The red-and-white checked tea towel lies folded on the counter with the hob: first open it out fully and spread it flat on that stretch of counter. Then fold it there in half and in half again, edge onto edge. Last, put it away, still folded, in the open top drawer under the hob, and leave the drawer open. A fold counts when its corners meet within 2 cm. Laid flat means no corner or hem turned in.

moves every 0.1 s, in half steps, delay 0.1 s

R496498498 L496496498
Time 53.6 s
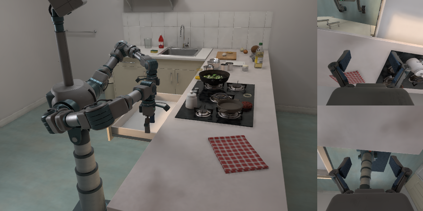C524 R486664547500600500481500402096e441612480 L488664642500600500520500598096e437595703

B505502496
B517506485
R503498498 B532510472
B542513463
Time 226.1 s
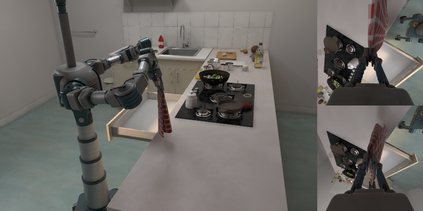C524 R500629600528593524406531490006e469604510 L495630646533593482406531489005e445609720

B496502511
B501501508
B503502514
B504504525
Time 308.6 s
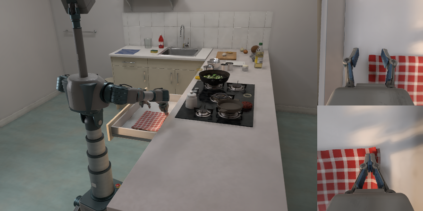C524 R510750760517587547594500467000e502669661 L466744783519582554594500467060e382674733

hold
R501494494
R505492494
R507492492
R507494492
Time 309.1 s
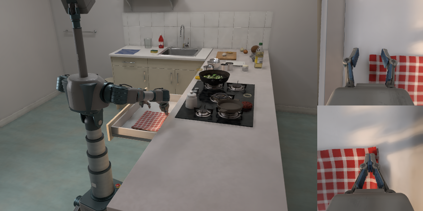C524 R511750759517587547594500467000e503668660 L466744783519582554594500467060e382674733

R507494492
R507496492
hold
R499496496
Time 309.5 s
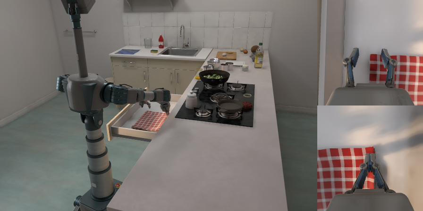C524 R513750758517587547594500467000e504668659 L466744783519582554594500467060e382674733

hold
hold
R498500497 L489492458496500501495
R498502497 L482486419490500503489
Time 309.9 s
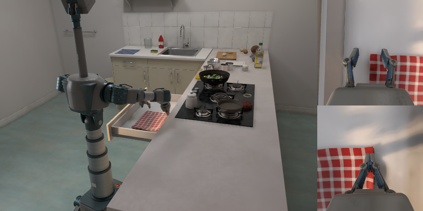C524 R513750758517587547594500467000e504668659 L465744780519583553594500467058e380674734

R498502497 L478484402488500504500
R498502497 L478486402486500505494
L478490402486500505500
L479492404486498505496
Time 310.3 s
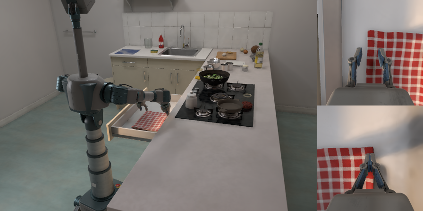C524 R513751758517587547594500467000e504669659 L461741759517588545594500467043e374675737

L479496404486498505500e497504500
L478500402485500506497
L478504402485500506500
L478506402486500505497
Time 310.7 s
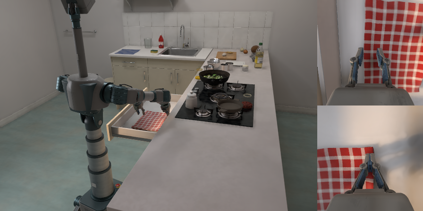C524 R513751758517587547594500467000e504669659 L456742736513593536594500467034e372677737

L478508402486500505500
L478512402486500505497
L479514404486500505500
L479512411488500507500
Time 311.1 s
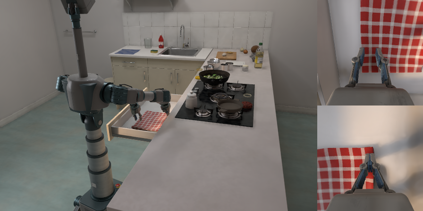C524 R513751758517587547594500467000e504669659 L451744716510596527594500467030e373682734

L486506443491500504500
hold
hold
hold
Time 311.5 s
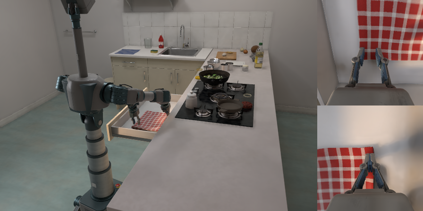C524 R513751758517587547594500467000e504669659 L450745711508597524594500467030e374684732

L497498500
hold
L496496501
hold
hold
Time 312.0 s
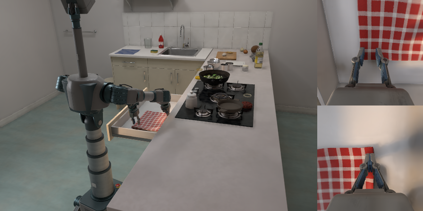C524 R513751758517587547594500467000e504669659 L450745711508597524594500467030e373684732

hold
L498514494
L499528488
L497528490
L497518492
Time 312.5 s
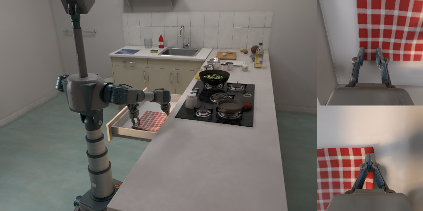C524 R513751758517587547594500467000e504669659 L450749710508597524594500467030e374686731

L496508491
L493500488
L492498486
L493498488
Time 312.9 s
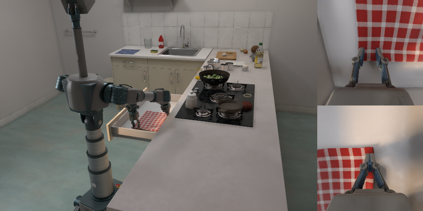C524 R513751758517587547594500467000e504669659 L449751708508597524594500467030e374687730

L495498486
L495498486
L496498491
hold
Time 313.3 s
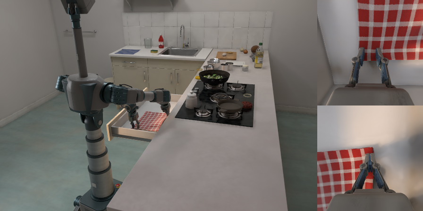C524 R513751758516587547594500467000e504669659 L448751705509597524594500467030e374688730

hold
L497480510
L499464523500500500506
L504462549506500498500
